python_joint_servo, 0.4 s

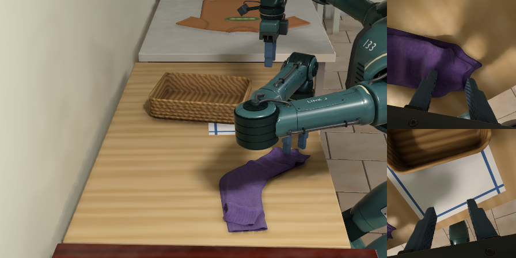R joints 103 48 -82 116 -74 102 -109, 382 -176 161, 0 0 -100, 0 -100 0, 46. L joints 84 32 -87 136 86 -96 66, 275 86 33, 3 3 -100, -61 -79 -4, 42. Torso joints 255. Base. Camera 138 1476 758, 25 -86 -44, -96 -27 -2
right.servo_j([1.800, 0.832, -1.435, 2.022, -1.291, 1.775, -1.911])
right.gripper.move(0.046)
left.servo_j([1.468, 0.556, -1.513, 2.375, 1.493, -1.668, 1.151])
left.gripper.move(0.042)
torso.move(0.255)
base.move(0.000, 0.000, 0.000)

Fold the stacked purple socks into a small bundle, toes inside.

left.servo_j([1.455, 0.558, -1.529, 2.375, 1.469, -1.660, 1.148])
